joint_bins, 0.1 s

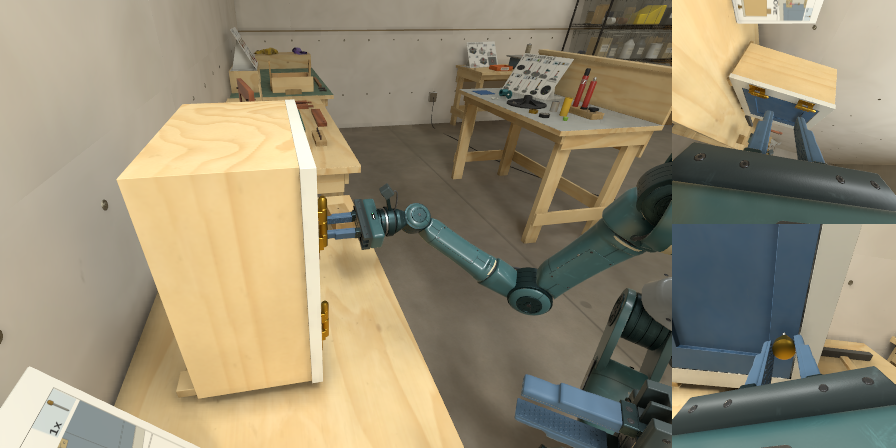R joints -2 22 80 96 61 -42 -67, 246 -778 157, 71 -70 0, -66 -67 34, 29. L joints 75 -14 -78 56 -51 21 -148, 486 -342 243, 8 -99 -10, 5 -10 99, 30. Torso joints 304. Base. Camera 753 -391 570, -69 -49 -53, -58 82 0

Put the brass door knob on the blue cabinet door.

128 129 128 127 128 128 128 0 128 128 128 128 128 128 128 70 128 128 128 128
